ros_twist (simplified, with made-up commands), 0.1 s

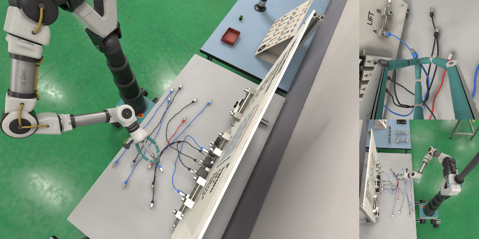R 529 -312 94, 75 -22 -63, -59 21 -78, 0, tips 0 -4 197, 4 3 198, -6 1 198. Base. Camera 709 -396 1038, -22 33 -92, 81 59 2

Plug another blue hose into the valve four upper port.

twist: {linear: {x: 0.025, y: 0.011, z: 0.048}, angular: {x: -0.08, y: -0.11, z: 0.71}}
gripper: {position: 0.019}
thumb: {thumb_x: 0.000, thumb_y: 0.000, thumb_z: 0.000}
index: {index_x: 0.000, index_y: 0.000, index_z: 0.000}
middle: {middle_x: 0.000, middle_y: 0.000, middle_z: 0.000}
cmd_vel: {linear: {x: 0.000, y: 0.000}, angular: {z: 0.00}}
